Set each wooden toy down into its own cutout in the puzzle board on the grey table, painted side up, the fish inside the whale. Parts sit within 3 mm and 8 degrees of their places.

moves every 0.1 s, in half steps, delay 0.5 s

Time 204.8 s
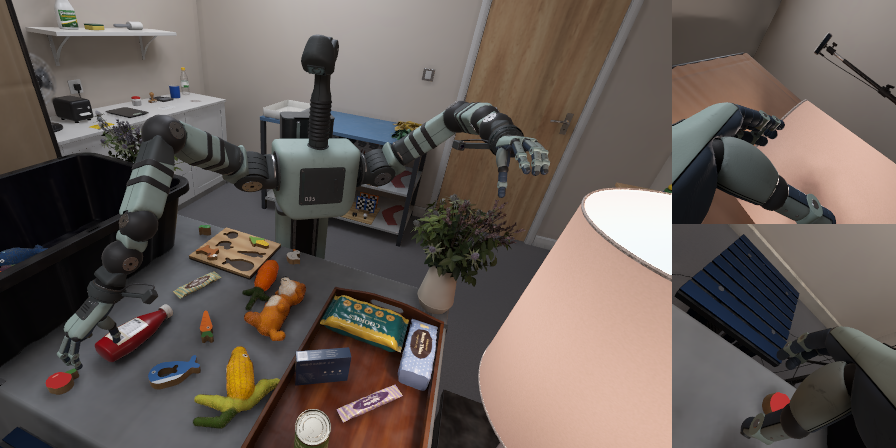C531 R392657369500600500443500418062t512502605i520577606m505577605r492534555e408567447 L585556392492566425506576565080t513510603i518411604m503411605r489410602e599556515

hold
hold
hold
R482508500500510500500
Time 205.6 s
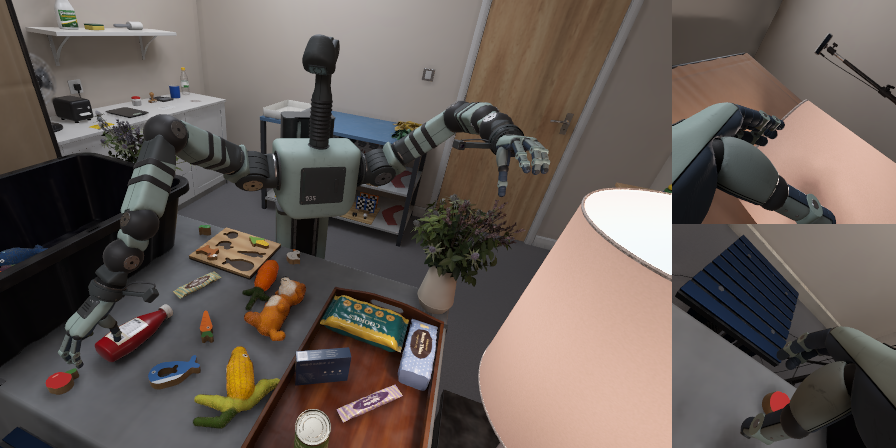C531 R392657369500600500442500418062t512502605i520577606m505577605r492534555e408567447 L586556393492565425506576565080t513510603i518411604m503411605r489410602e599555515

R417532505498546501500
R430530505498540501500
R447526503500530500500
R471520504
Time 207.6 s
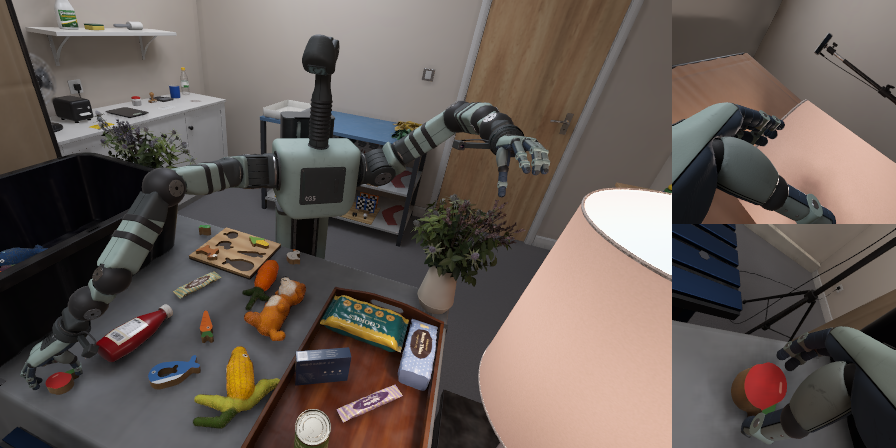C531 R364683370500600500410500457059t513504605i520576606m505574605r492534555e409594434 L586556392492565425506576565080t513510603i518411604m503411605r489410602e599555515

Rt500501500i500500499m500497500r500499500
Rt500504500i500498500m500495500r500500501
Rt500504500i500497500m500495500r500500501
Ri500496500m500495500
Rt500499500i500496500m500500499
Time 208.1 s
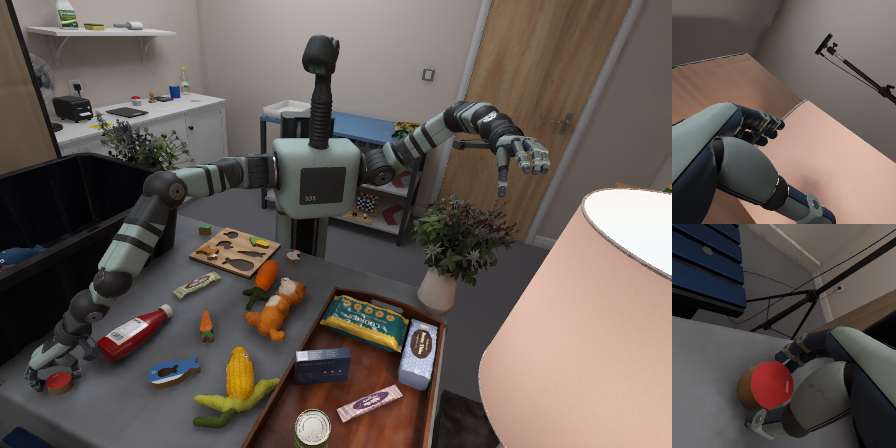C531 R364685370500600500410500457050t513508605i520572606m505569606r492534555e409596434 L586556392492565425506576565080t513510603i518411604m503411605r489410602e599555515

Ri500495500
Ri500495500
Ri500494500
Rt500502499i500499499
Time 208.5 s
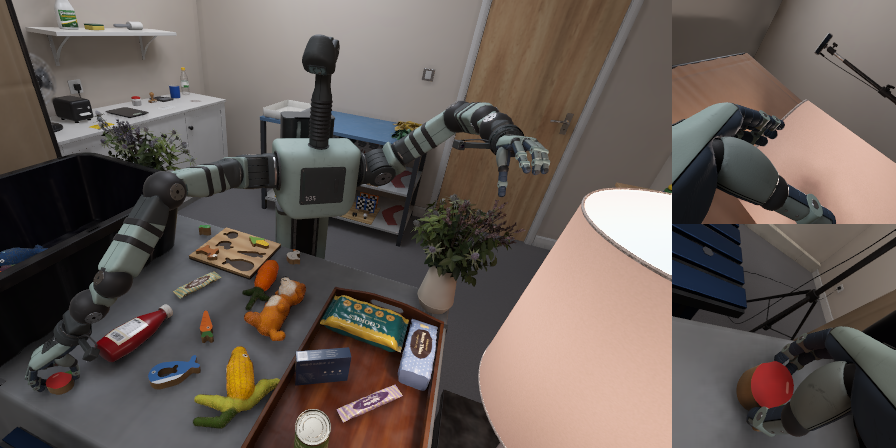C531 R364685370500600500410500457045t513510605i520569606m505566606r492534556e409596434 L586556392492565425506576565080t513510603i518411604m503411605r489410602e599555515

Rt500508499i500498499m500497500r500500499
R501492502t501513499i499496499m500495499r500500497
R501470502t501513499i499493499m500495499
R501442502t501513499i499491499m500493499
R503410505500498500500r500500498
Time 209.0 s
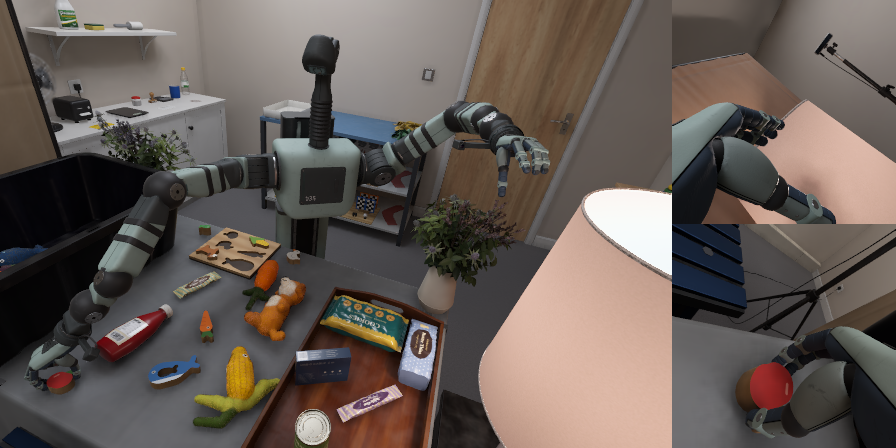C531 R364685370500600500410500457044t513508605i520563606m505566605r492534556e409596434 L586556392492565425506576565080t513510603i518411604m503411605r489410602e599555515

R507392512500492500500r500500498
R520394530501480502500t501514498r500500498
R531410554501466502500e480396569
R545436576500452500500r500500498e472400592
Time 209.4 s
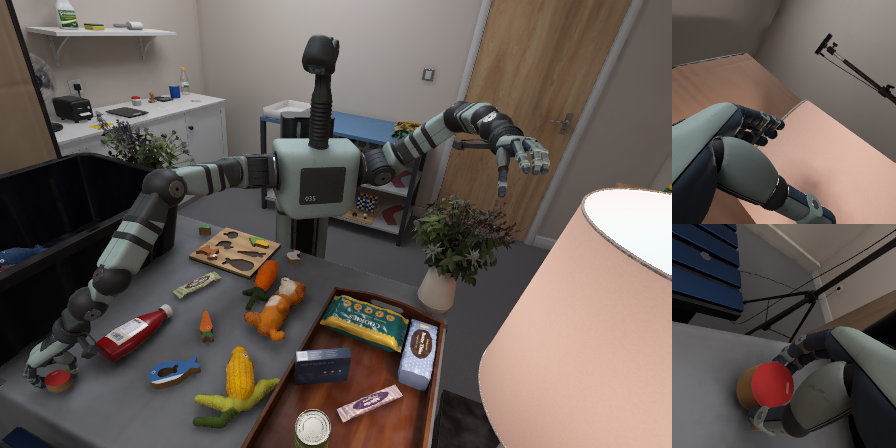C531 R364682370500600500410500457040t513511604i520564605m505565605r492534553e409594434 L586556392492565425506576565080t513510603i518411604m503411605r489410602e599556515

R557462592500440500500e466416604
R567480601500430500500e486424598
R566482603502426499500r500501498e516426582
R563484607501426497500e541430560
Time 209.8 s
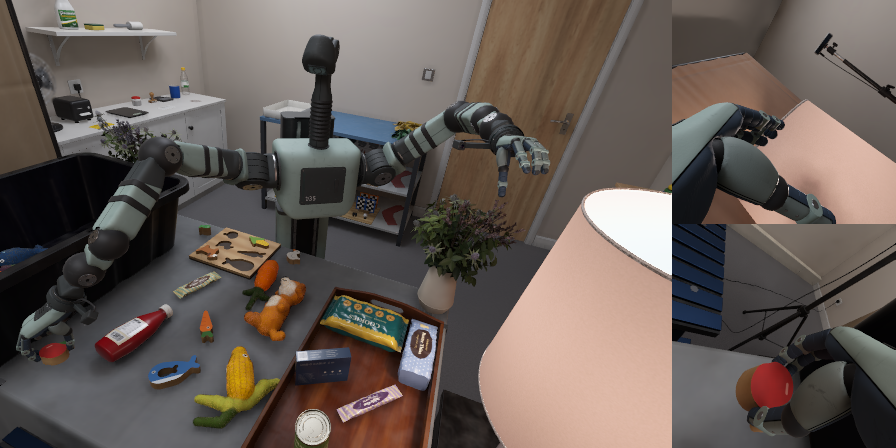C531 R367661373499600500414499448040t513511605i520563605m505564605r492534551e407578441 L586556392492565425506576565080t513510603i518411604m503411605r489410602e599555515

R564486609501428497500e552442538
R559486600501434497500e548458522
R550488582502446499500r500501499e534474514
R533492555500462500500e522486502
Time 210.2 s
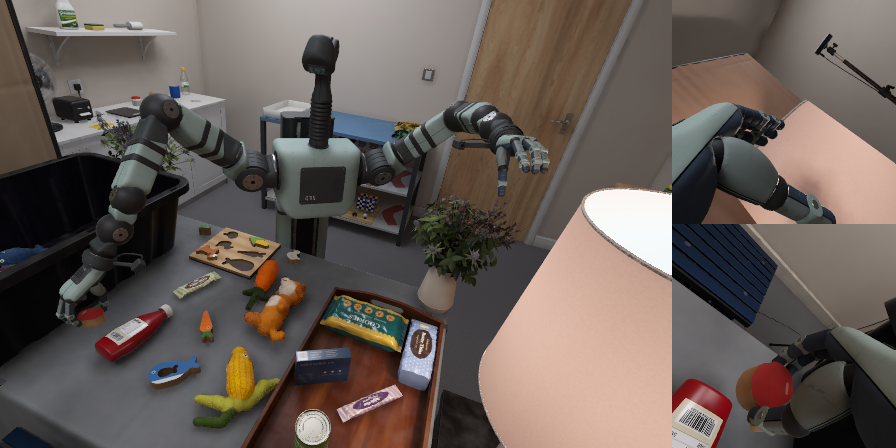C531 R380654395499600499451499413040t513511605i520563605m505564605r492534549e403555466 L585556393492565425506576565080t513510603i518411604m503411605r489410602e599556515

R517496527499480498500e514496493
R506498511e508500489
R502500504502498499500
hold
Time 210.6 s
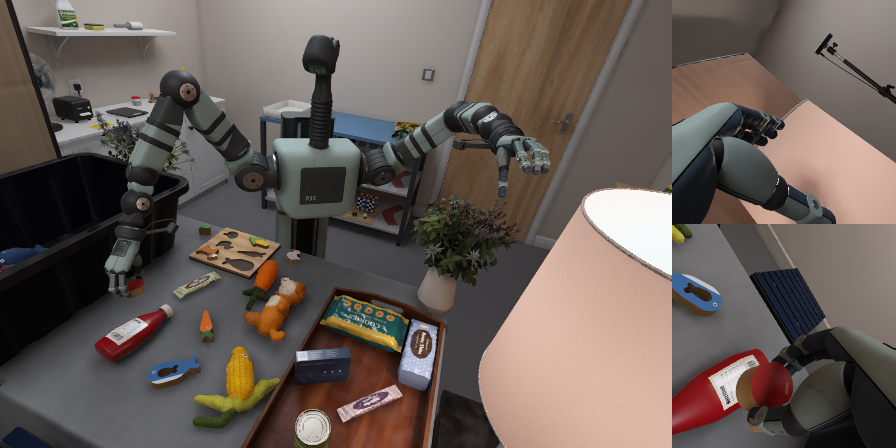C531 R392651415499600499495499400040t513511605i520563605m505564605r492535548e412546472 L586556393492565425506576565080t513510603i518411604m503411605r489410602e599556514

hold
hold
B499505495
B498517482
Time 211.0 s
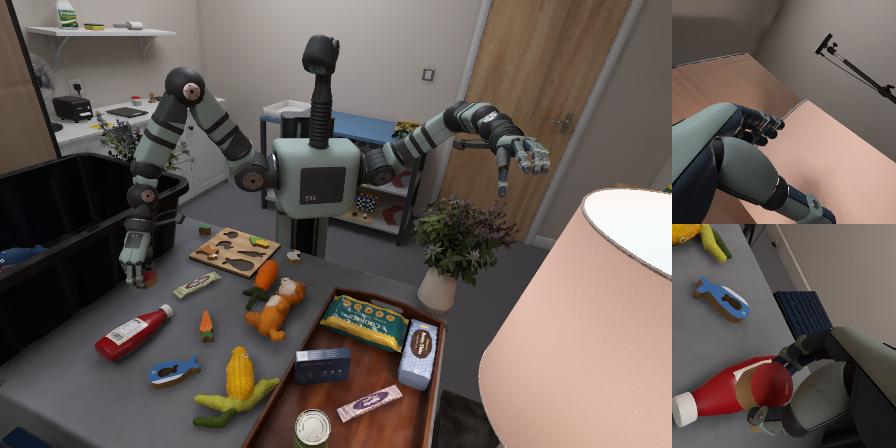C531 R394651419500600499504499400040t513511605i520563605m505564605r491536547e414545472 L586556392492565425506576565080t513510603i518411604m503411605r489410602e599556514

B497533465
B496547450
B495555443
B495555442
B495549449
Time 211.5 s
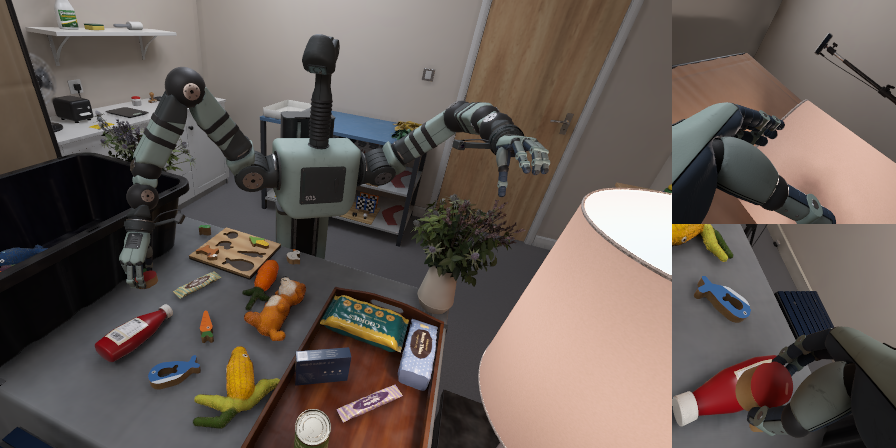C531 R394651419500600500504500400040t513511605i520563605m505564605r491536547e414545472 L585556392492565425506576565080t513510603i518411604m503411605r489410602e599555514

B496536461
B498520479
hold
hold
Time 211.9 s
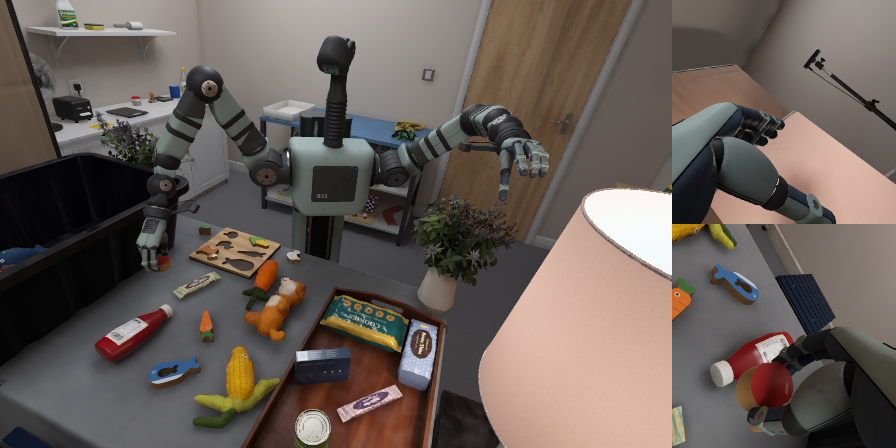C531 R398650442500600499489499401040t513511605i520563605m505564605r491536547e427545494 L584556388481565427516576563080t513510603i518411604m503411605r489410602e617556505

hold
hold
hold
hold
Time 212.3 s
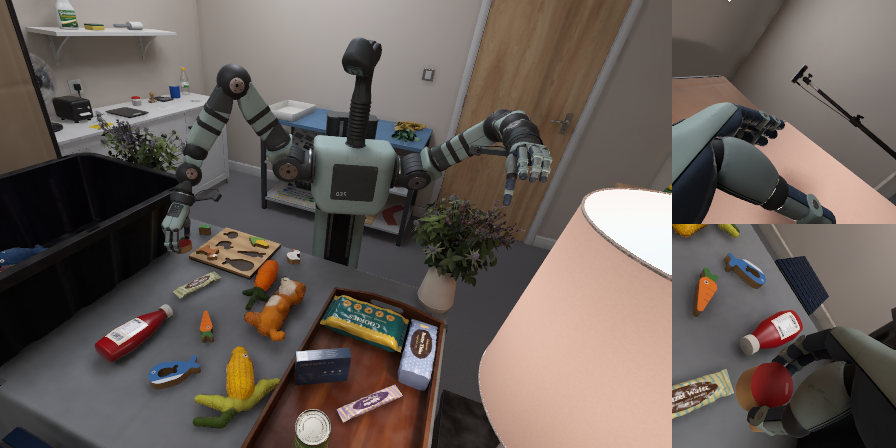C531 R403650456499600499479499402040t513511605i520563605m505564605r491536547e434545502 L583556384474565429522576562080t513510603i518411604m503411605r489410602e623555499

hold
hold
hold
hold
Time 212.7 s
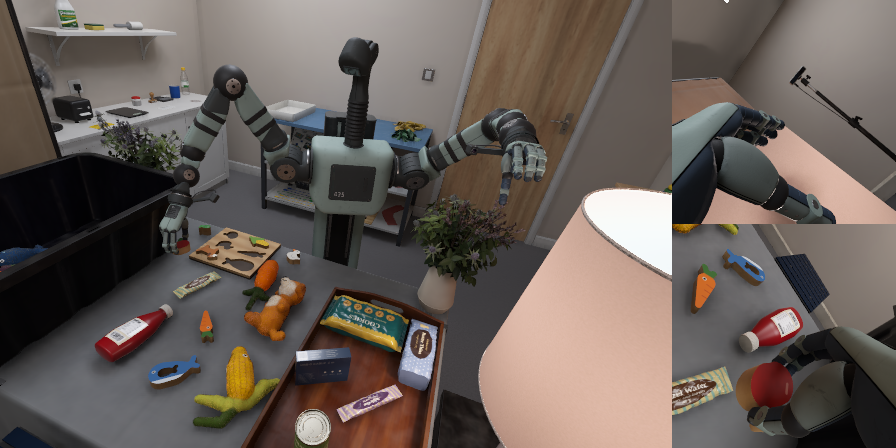C531 R401651456500600500479500402040t513511605i520563605m505564605r491536547e434545502 L580556384474565429522576562080t513510603i518411604m503411605r489410602e623555499

R510498524500484500500e500502496
R522498550500464500500e499504489
R532496578500444500500e497506486
R539494595500430500500e491514478
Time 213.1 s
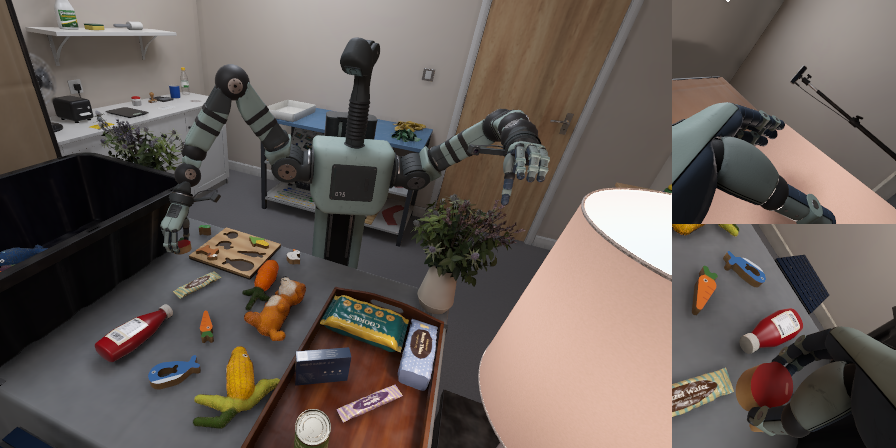C531 R402651456500600500479500402040t513511605i520563605m505564605r491536547e434545502 L581556384474565429522576562080t513510603i518411604m503411605r489410602e624555499

R544498610499422498500e481524465
R549500619499420498500e473532462
R547502624500422500500e474526480
R543502624502424499500e476520492
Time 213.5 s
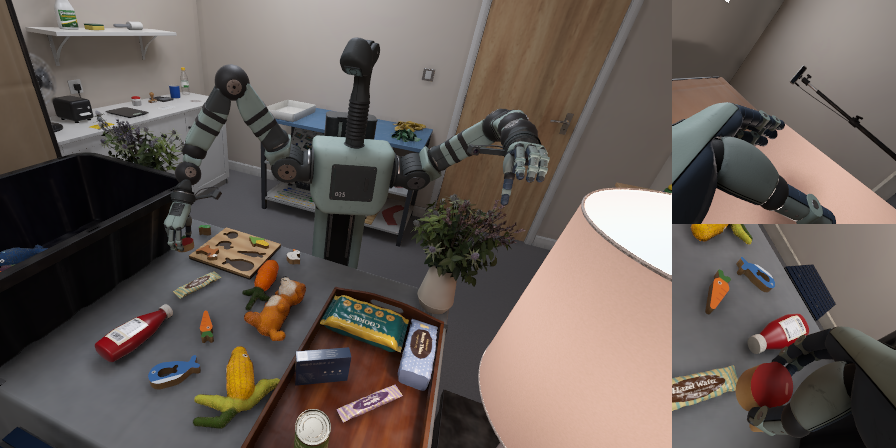C531 R405651462500600500496500400040t513511605i520563605m505564605r491536547e434546501 L581556384474565429522576562080t513510603i518411604m503411605r489410602e624555499

R536502628502432499500e474522498
R526506631501446497500e466530500
R513526627501468497500e443550507
R499550614e424568524
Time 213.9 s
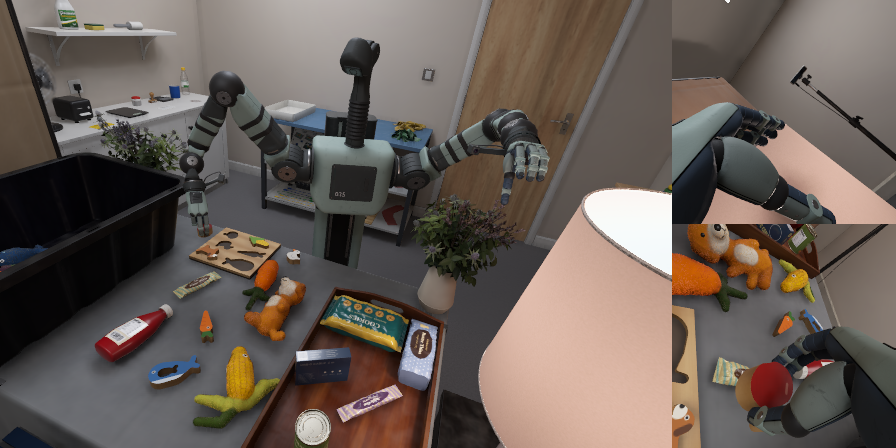C531 R413650482500600499543499410040t513511605i520563605m505564605r491536547e431549496 L581556384474565429522576562080t513510603i518411604m503411605r489410602e624555499

R491582577e425576533
R492604540e434578530
R497602515503498501500e448580514
R503586505e463570506
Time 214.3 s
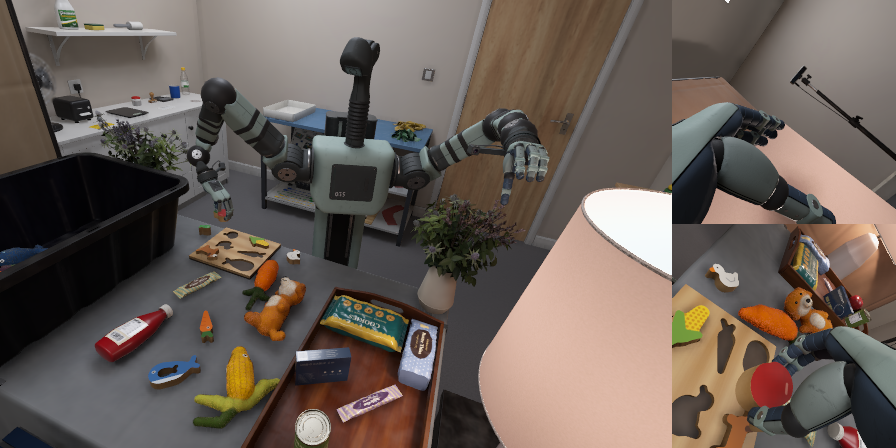C531 R420651508500600499579499439040t513511605i520563605m505564605r491536547e425554495 L581556384474565429522576562080t513510603i518411604m503411605r489410602e624555499

R504554503
R502524504
R502506504
R502502504i499493499m500493498r500501500
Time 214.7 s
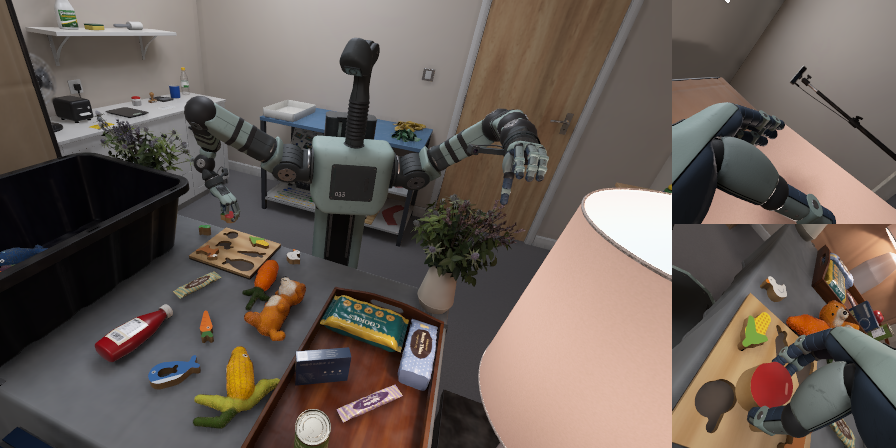C531 R419666524501600499582499443040t513511605i520563605m505564605r491536547e410569502 L581556384474565429522576562080t513510603i518411604m503411605r489410602e623556499

hold
hold
hold
R504500503498502501500
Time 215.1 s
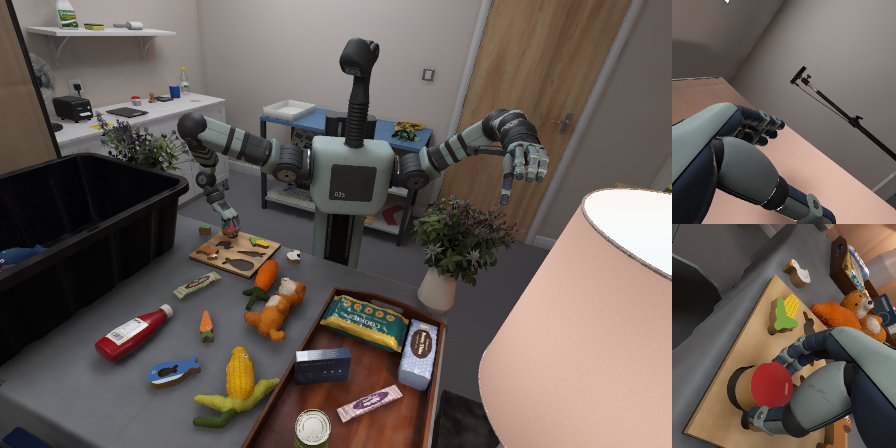C531 R419679525501600500583500444040t513511605i520563605m505564605r491536547e404579503 L581556384474565429522576562080t513510603i518411604m503411605r489410602e623556499

R506506503495502503500
R506510503495500503500
R504510503496500502500
R502508504
R502510504
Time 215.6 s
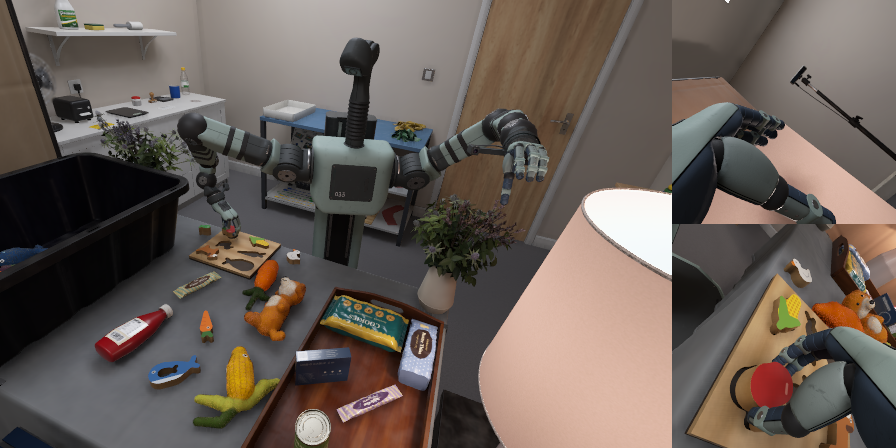C531 R419680525500600500583500444040t513511605i520563605m505564605r491537547e404580503 L581556384474565429522576562080t513510603i518411604m503411605r489410602e623556499

R502510504
R501506502
R501498502
hold
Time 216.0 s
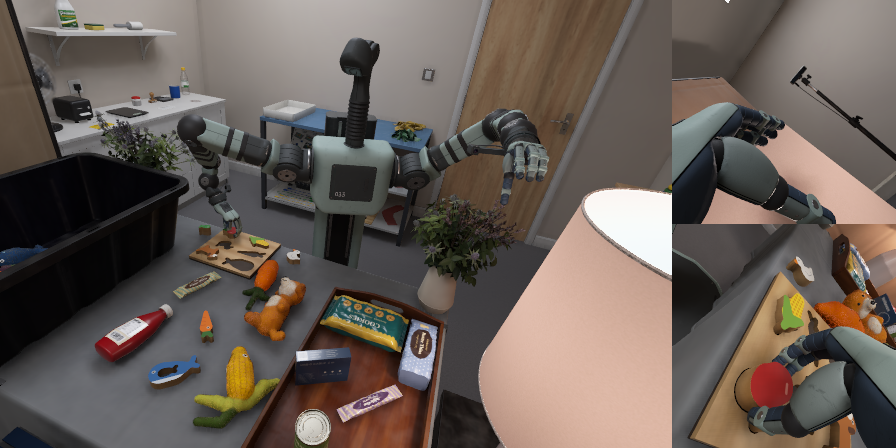C531 R420682526499600497582499443040t513511605i520563605m505564605r491537547e403582505 L581556384474565429522576562080t513510603i518411604m503411605r489410602e623556499

hold
hold
hold
hold
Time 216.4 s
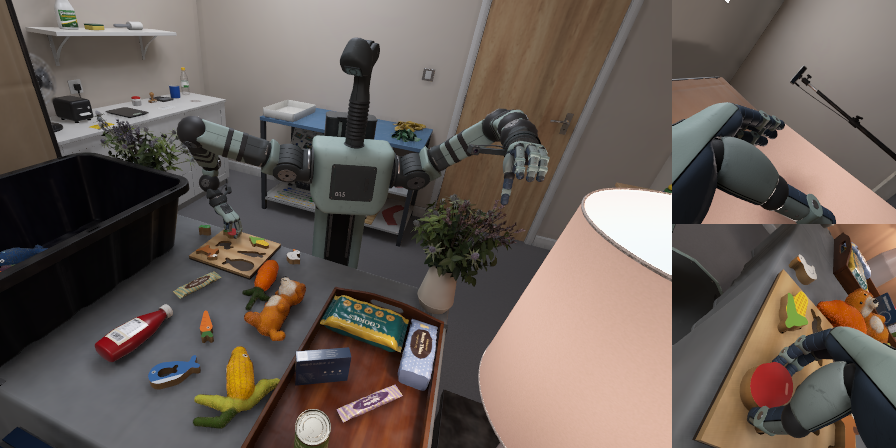C531 R420683526499600497582499443040t513511605i520563605m505564605r491537547e402583505 L581556384474565429522576562080t513510603i518411604m503411605r489410602e623556499

Rt501510499i500495499m500495498
Rt500503500i500498500m500498500
Rt500499500i500501500m500501500
hold
Ri500501500m500501500
Rt500499500i500501500m500501500
Rt500497500i500503500m500503500
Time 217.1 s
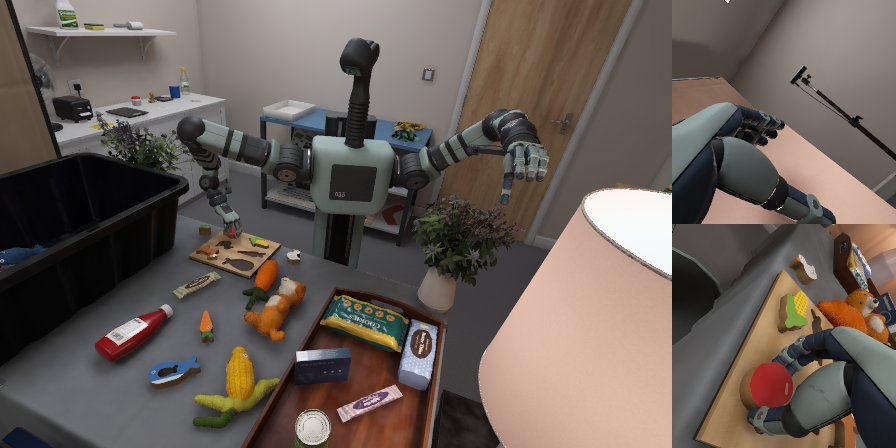C531 R420683526499600497582499443040t513511605i520563605m505564605r491537547e402583505 L581556384474565429522576562080t513510603i518411604m503411605r489410602e623556499

Rt500494500i500507500m500506500r500499502
Rt500496500r500498505
Rt500499500r500498505
R501494502t500502500r500499505
R501470502m500501500r500499504
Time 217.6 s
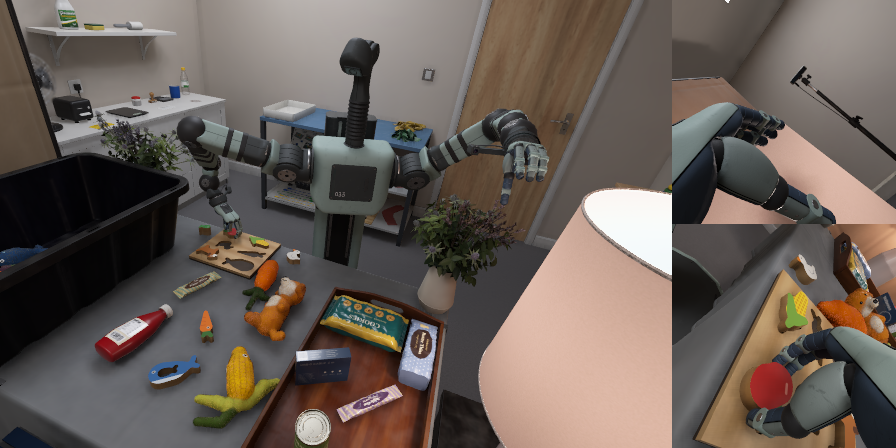C531 R420683526499600497582499443044t513509605i520565605m505566605r491537547e402583505 L581556384474565429522576562080t513510603i518411604m503411605r489410602e623556499

R501440502t500499500i500503500m500503500
R502408499t500495500i500506500m500507500
R502386490500504500500t500494500i500507500m500507500e550416476
R503386462500514500500e569398482
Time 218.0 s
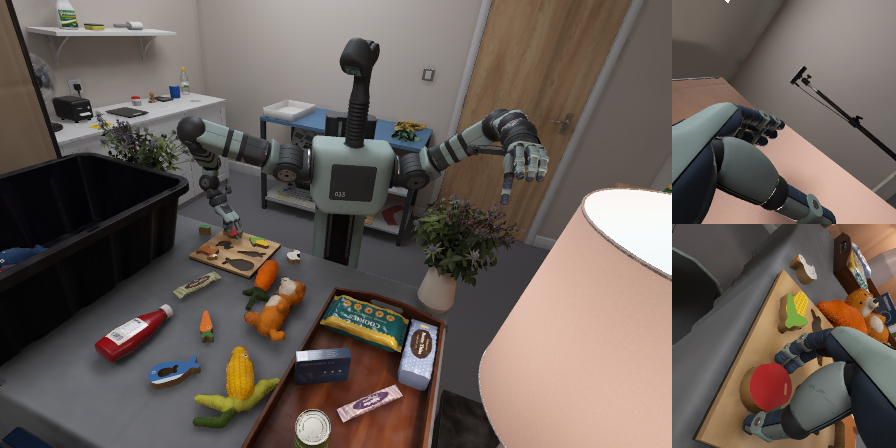C531 R420683526499600497582499443054t512504605i520572605m505571605r492535551e402583505 L581556384474565429522576562080t513510603i518411604m503411605r489410602e623556499

R503400433500522500500i500502500e585394489
R502434402499530498500e584412492
R498466381499532498500
R497488370499530498500
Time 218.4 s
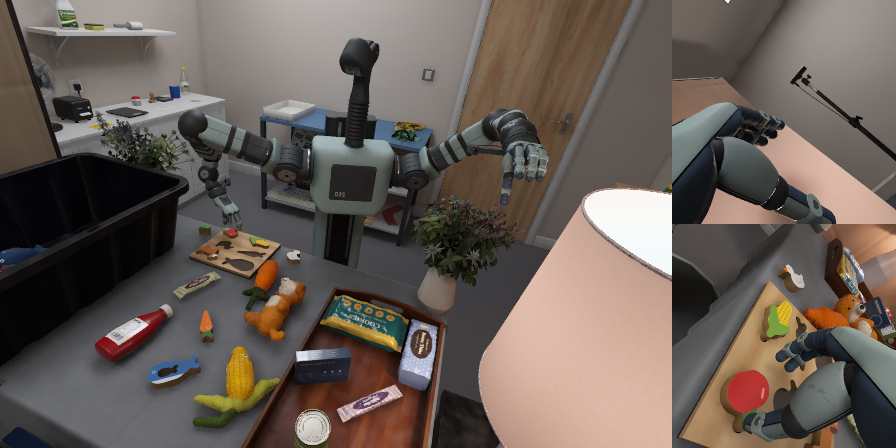C531 R420668525499600498582500443060t512503605i520576606m505576605r492534555e409571500 L581556384474565429522576562080t513510603i518411604m503411605r489410602e623555499

R498494368500528500500
R501496368500524500500
R503494369500522500500
R503498368498520501500
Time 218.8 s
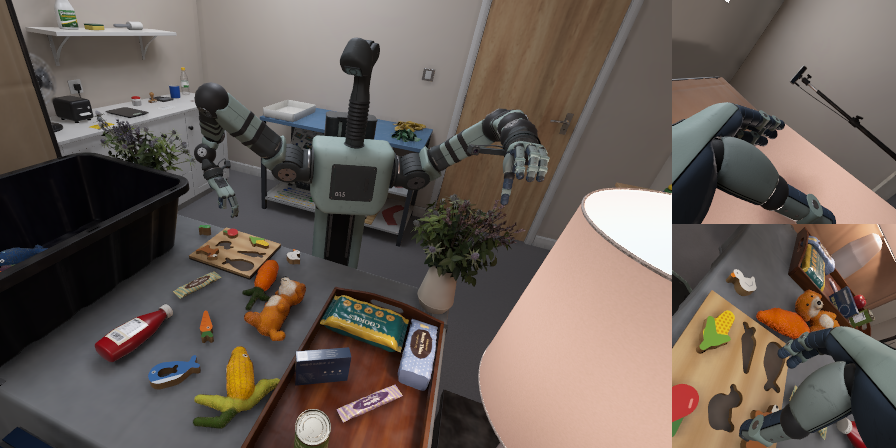C531 R420651509498600498571500430067t512500605i520579606m505579605r492534555e426553497 L582556384474565429522576562080t513510603i518411604m503411605r489410602e623556499

R502500366498518501500
R503500368497518499500
R504500367497516499500
R502502363498516501500e527524448
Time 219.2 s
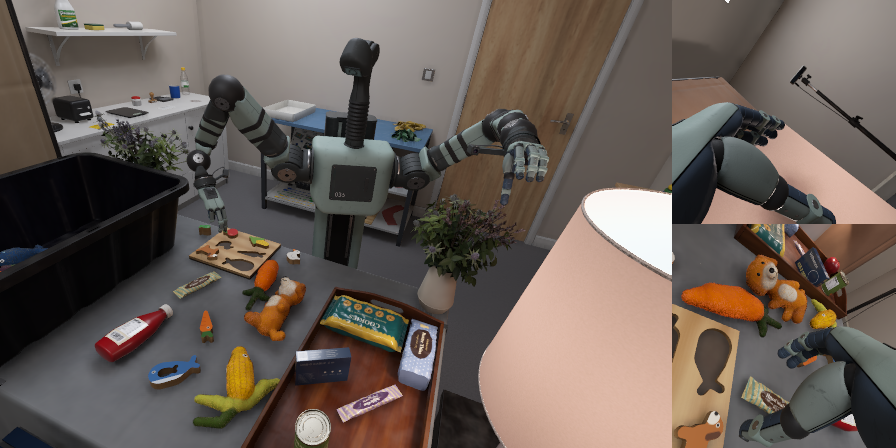C531 R420650485499600499559500419067t512500605i520579606m505579605r492534555e434550491 L581556384474565429522576562080t513510603i518411604m503411605r489410602e623556499

R500506358498514501500
R500508358498514501500
R502510363497514499500
R502514366497514499500
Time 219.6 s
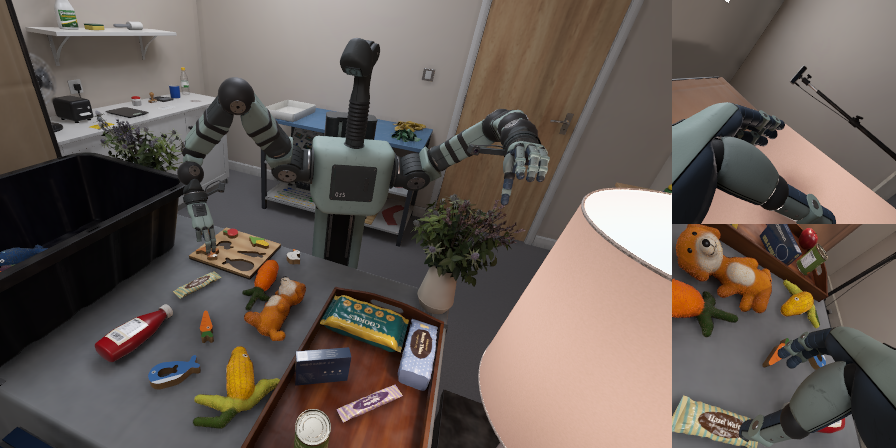C531 R420649457499600500547500412067t512500605i520579606m505579605r492534555e441550483 L581556384474565429522576562080t513510603i518411604m503411605r489410602e623556499

R503520368497514499500
R504522367498514501500
R506526370498514501500
R506542379498512501500
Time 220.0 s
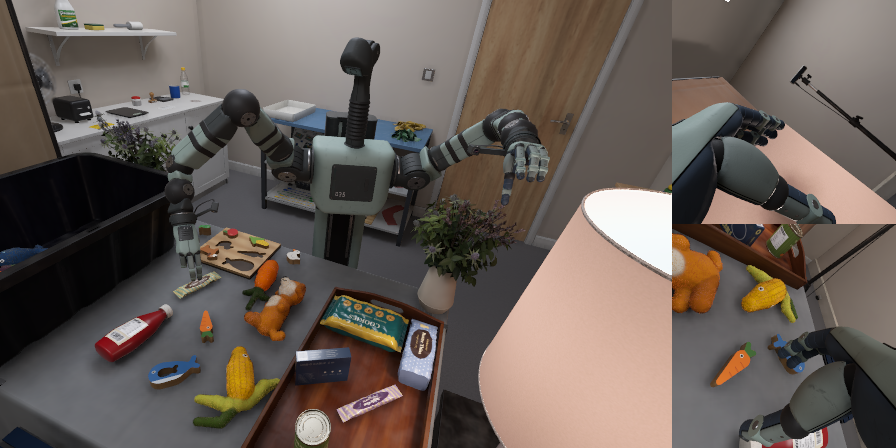C531 R421651428499600501538501407067t512500605i520579606m505579605r492534555e446555473 L581556384474565429522576562080t513510603i518411604m503411605r489410602e624555499

R504562396498510501500
R498574436498506501500
R492572477
R493548499
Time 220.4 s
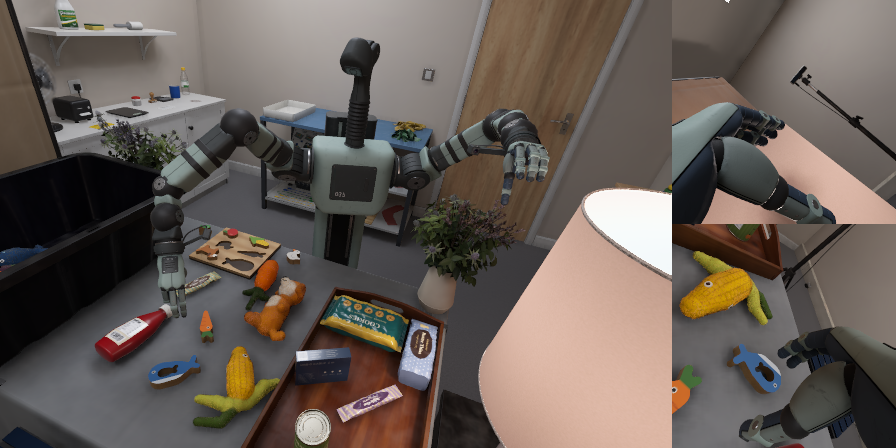C531 R422654400500600501529501404067t512500605i520579606m505579605r492534555e446566463 L581556384474565429522576562080t513510603i518411604m503411605r489410602e624555499

R495520503
hold
hold
R499500503
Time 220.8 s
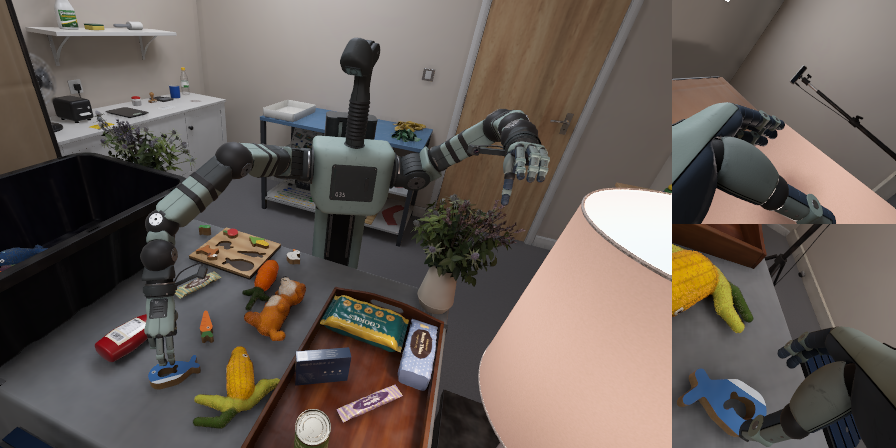C531 R424666379500600501522501403067t512500605i520579606m505579605r492534555e444584455 L581556384474565429522576562080t513510603i518411604m503411605r489410602e624555499

hold
hold
hold
R500520504499502498500
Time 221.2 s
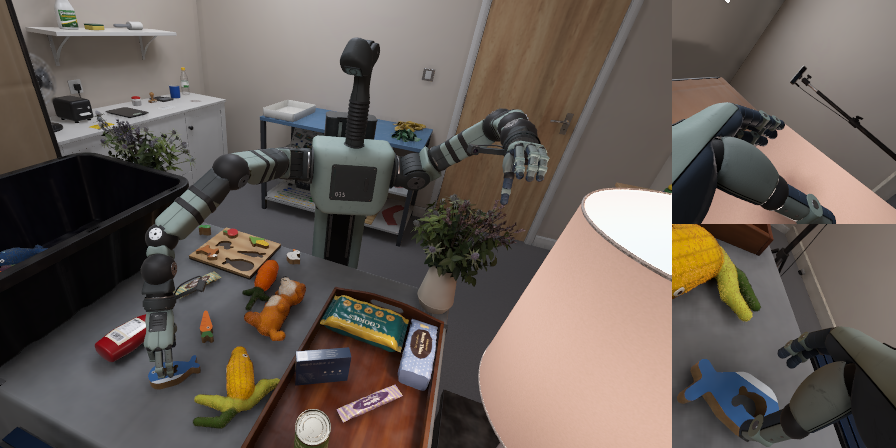C531 R423672378500600500522500402067t512500605i520579606m505579605r492534555e443589454 L581556384474565429522576562080t513510603i518411604m503411605r489410602e624555500

R499542507
R498548505
R498538501498500501500t500501500i500499500m500498500
R499528503t500504500i500496500m500495500
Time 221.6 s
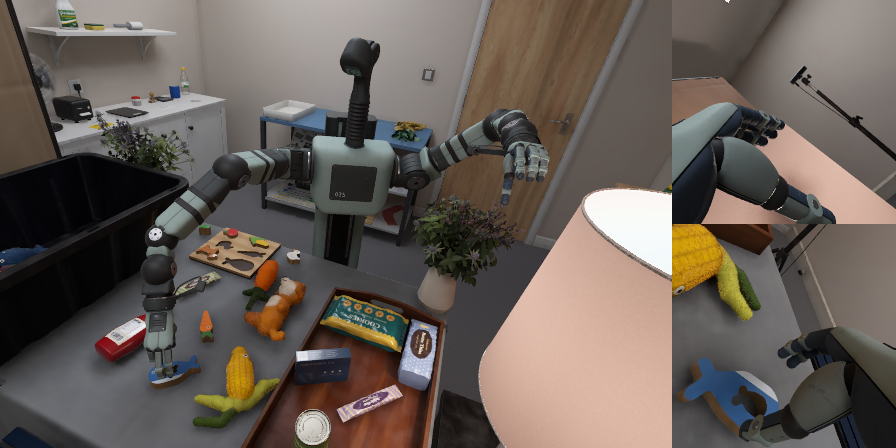C531 R422673378500600500522500402067t512500605i520579606m505579605r492534555e442590454 L581556384474565429522576562080t513510603i518411604m503411605r489410602e624555499

R499520503m500495500
R499512503t500504500i500496500
Rt500503500i500499500m500498500
R501500502t500508500i499497500m500496500r500500499
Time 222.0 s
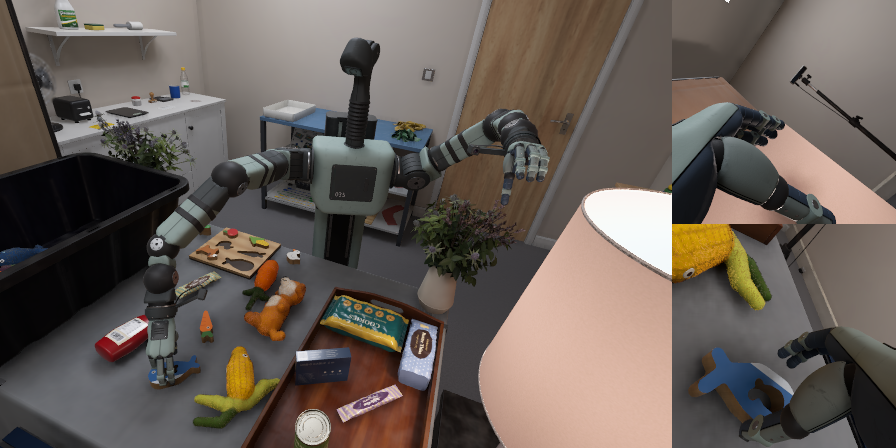C531 R422680379501600500521500402067t512500605i520579606m505579605r492534555e442594453 L581556384474565429522576562080t513510603i518411604m503411605r489410602e624555499

R501498502t500502500i500498500m500498500r500500501
Rt500503500i500496500m500495500r500500501
Rt500499500i500496500m501500500
Ri500496500
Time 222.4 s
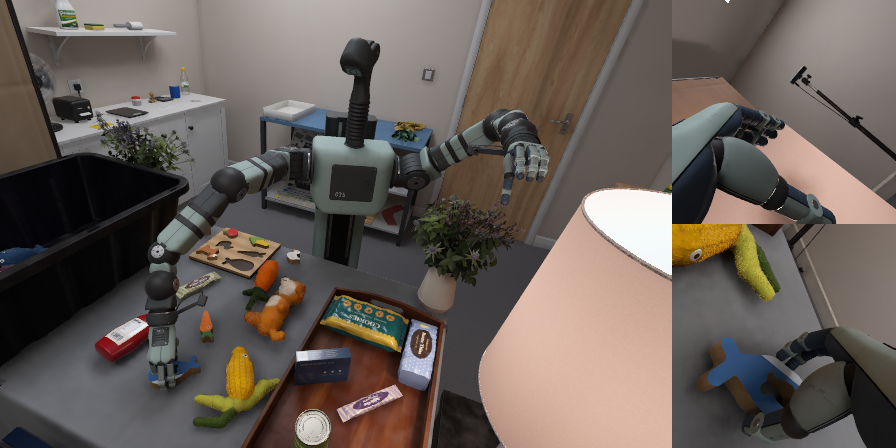C531 R422685379500600499521499402058t513504605i520575606m505574605r492534555e441598453 L581556384474565429522576562080t513510603i518411604m503411605r489410602e624555499

Ri500495500m500501500
Ri500495500
Ri500495500
Rt500505500i500499500m500498500r500500499
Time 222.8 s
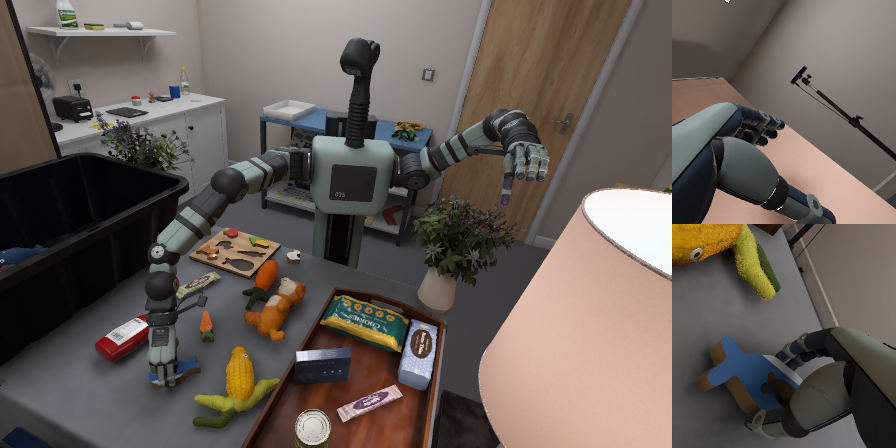C531 R422685379500600499521499402051t513507605i520572606m505571605r492534556e441599453 L581556384474565429522576562080t513510603i518411604m503411605r489410602e624555499

Rt501511499i500498499m500495499r500500498
R501494502t501515499i499496499m500493499r500500497
R501474502t501512499i499494499
R502448499t500513499i499491499m500492499r500500498
R502416504500498500500r500500498
R500396513500494500500m500493499r500500498
R503394535500478500500i500493499r500500498
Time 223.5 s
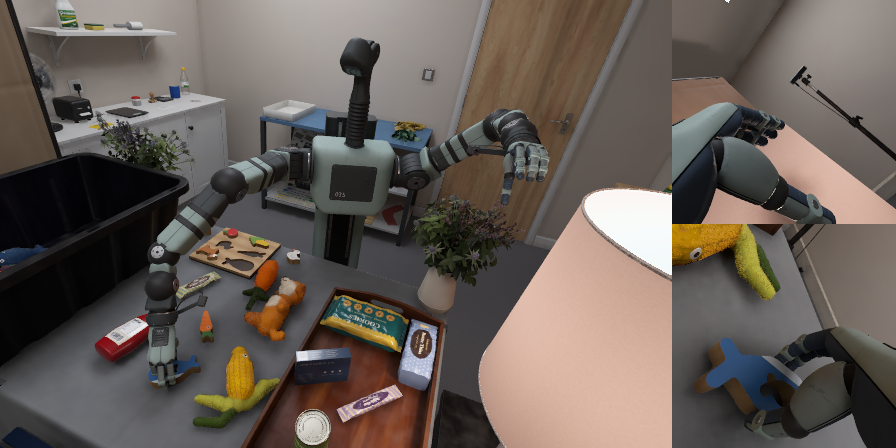C531 R422685379500600499521499402049t513508605i520567605m505571605r492534555e441599453 L581556384474565429522576562080t513510603i518411604m503411605r489410602e624555499

R505408556500458500500
R503442575500440500500r500500498
R504474588502428499500
R502494594502424499500
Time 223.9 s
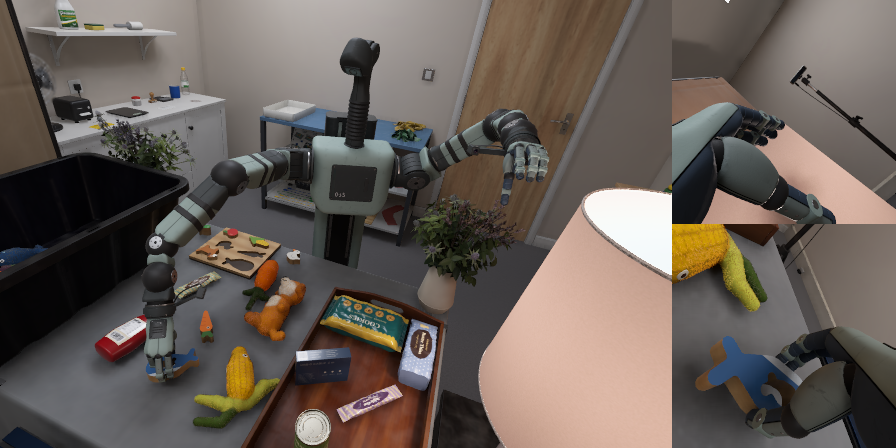C531 R422676378500600499522499402047t513509605i520567605m505570605r492534552e442591454 L581556384474565429522576562080t513510603i518411604m503411605r489410602e624555499

R503498596502424499500r500501499
R505500595500424500500e457512525
R505502590500426500500e459504530
R504500577500436500500r500501499e467500527
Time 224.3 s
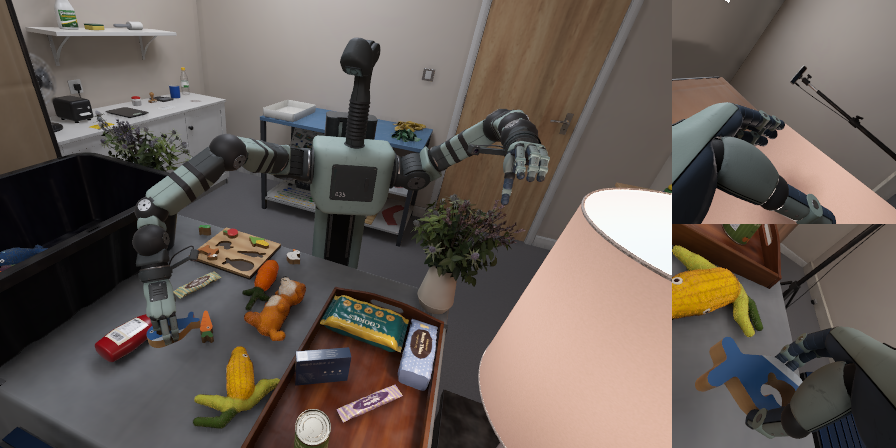C531 R423657391500600499552499415047t513508605i520566605m506570605r492534549e437578461 L582556384474565429522576562080t513510603i518411604m503411605r489410602e624555499

R502500560502450499500e475500522
R502500538502470499500
R500500518500486500500
hold
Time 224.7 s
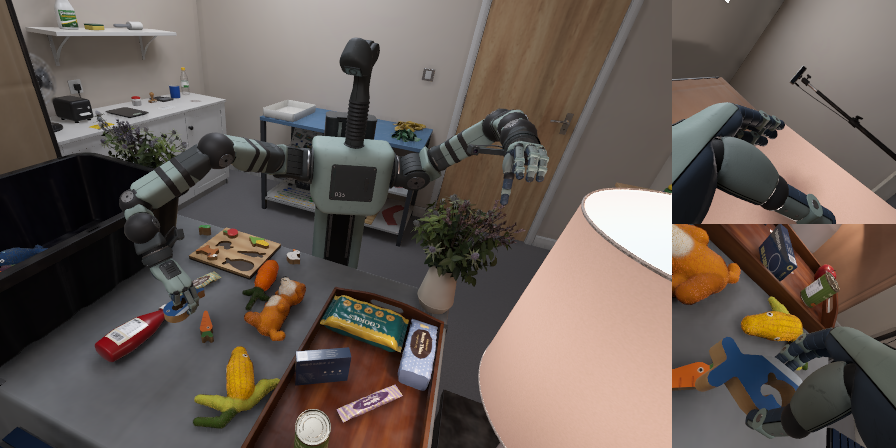C531 R423656409501600499589499454047t513508605i520566605m506570605r492535548e429579466 L581556384474565429522576562080t513510603i518411604m503411605r489410602e624556499

R500500504501498502500
hold
hold
Rt501514498r500501499
